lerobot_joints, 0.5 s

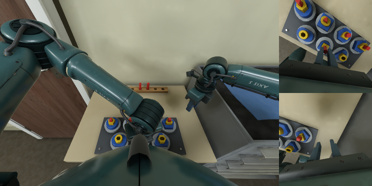R joints 79 59 -83 116 -96 90 24, 404 -246 118, 0 0 -100, 53 -85 0, 31. L joints 102 5 -109 125 -98 77 139, 280 -5 102, 19 7 -98, 31 -95 0, 14. Torso joints 385. Base. Head 0 46. Camera 110 0 514, 70 0 -72, 0 -100 0
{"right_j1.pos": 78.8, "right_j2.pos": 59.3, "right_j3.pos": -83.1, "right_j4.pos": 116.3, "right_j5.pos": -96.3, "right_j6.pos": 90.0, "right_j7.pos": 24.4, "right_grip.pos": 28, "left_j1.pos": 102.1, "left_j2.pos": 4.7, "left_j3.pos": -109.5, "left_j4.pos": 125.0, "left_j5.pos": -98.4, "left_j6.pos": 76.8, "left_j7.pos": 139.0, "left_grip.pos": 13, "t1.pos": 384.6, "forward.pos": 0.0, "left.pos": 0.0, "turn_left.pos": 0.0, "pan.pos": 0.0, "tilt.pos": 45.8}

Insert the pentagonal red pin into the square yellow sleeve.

{"right_j1.pos": 82.1, "right_j2.pos": 38.2, "right_j3.pos": -85.0, "right_j4.pos": 94.7, "right_j5.pos": -97.1, "right_j6.pos": 94.5, "right_j7.pos": -10.6, "right_grip.pos": 28, "left_j1.pos": 98.4, "left_j2.pos": 3.4, "left_j3.pos": -113.7, "left_j4.pos": 123.6, "left_j5.pos": -103.9, "left_j6.pos": 75.0, "left_j7.pos": 140.6, "left_grip.pos": 0, "t1.pos": 384.6, "forward.pos": -0.2, "left.pos": -0.2, "turn_left.pos": 0.0, "pan.pos": -0.1, "tilt.pos": 45.8}
